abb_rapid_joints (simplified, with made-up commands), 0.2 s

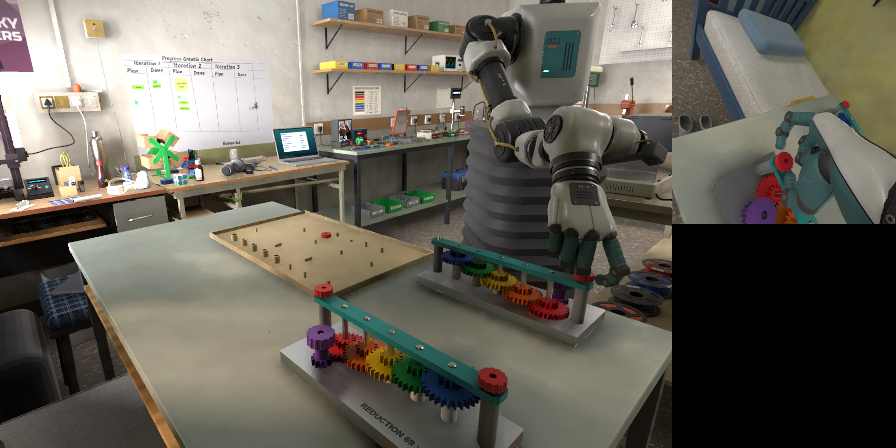R joints 40 -6 62 -17 -66 18, 653 -205 906, 0 -2 -100, 97 -25 0, 9, tips 4 30 107, 31 63 108, 6 45 71, -10 42 62, -21 40 56. Torso joints 405. Base. Camera 1183 -528 1160, -95 -4 -30, -4 100 -3
MoveAbsJ [39.7,-6.0,61.9,-16.8,-65.9,18.2], v10, fine, tool0;
g_MoveTo 9.3;
Set_thumb [3.8,29.9,106.7];
Set_index [31.0,63.4,107.9];
Set_middle [6.4,44.8,70.5];
Set_ring [-10.1,41.8,62.1];
Set_little [-21.3,40.4,56.1];
Set_torso [404.7];
Set_base [0.0,0.0,0.0];

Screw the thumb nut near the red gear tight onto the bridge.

g_MoveTo 0.0;
Set_thumb [8.8,37.9,104.6];
Set_index [27.0,55.4,105.9];
Set_middle [6.5,44.8,69.8];
Set_little [-20.7,40.5,55.4];
Set_base [-0.1,0.0,0.0];
